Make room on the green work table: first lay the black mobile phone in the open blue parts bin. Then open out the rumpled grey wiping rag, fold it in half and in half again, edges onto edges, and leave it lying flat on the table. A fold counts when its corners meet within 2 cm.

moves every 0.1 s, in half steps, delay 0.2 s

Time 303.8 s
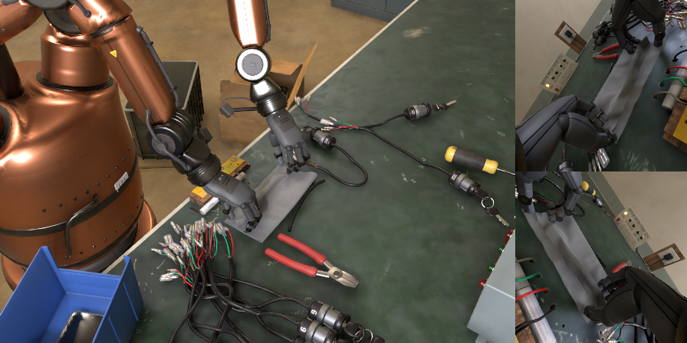C544 R483685415502600499592498462027t513520604i518559605m503559605r489560602e422574438 L506685449501600498440502580019t513476605i518444605m503445605r489444602e475576511

Rt500501500i500499500m500498500r500495500 Lt500499500i500501500r500504500
R500496500502502500500t500507499i500496499m500498499r500494500 L500492500t500494499i500504499m500501500r500506500
R502490499t501513497i500493498m500496499 L498486500t500498500i500503500m500503500r500502500
R507486496t501517495i500490497m500495498r500496500 L499486496t501494498i500503499m500502499r500503500
R514486493i500492498 L498492491t500501500i500499500m500499500r500499500
R514492491t499492502i500505502m500502501r500501500 L500500490i500500501m500501500r500499500
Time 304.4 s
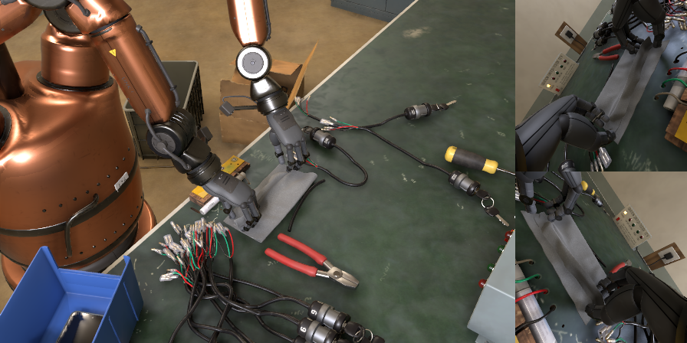C544 R483683415501600500592499461015t513528603i518554604m503557605r489554602e422573437 L506683449501600498440502580014t513473604i517447605m503446605r489448602e475574511

R510498494t499494503i500504502m500501501r500498500 Li500499501r500498500
Rt499488504i500506502r500501500
Rr500503500
hold
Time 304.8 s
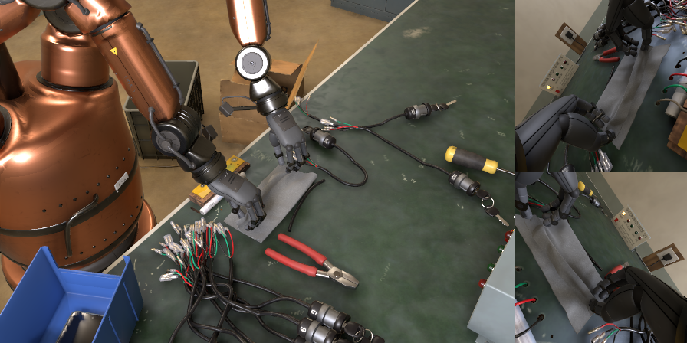C544 R486682414501600500592498461014t513528603i518554605m503556605r489553602e422573436 L506683448501600498440502580014t513474604i517447606m503447605r489447602e475574510

R498498501 L499502498
R493496504500498500500m500500501 L499508496
R492496506 L499508498
hold
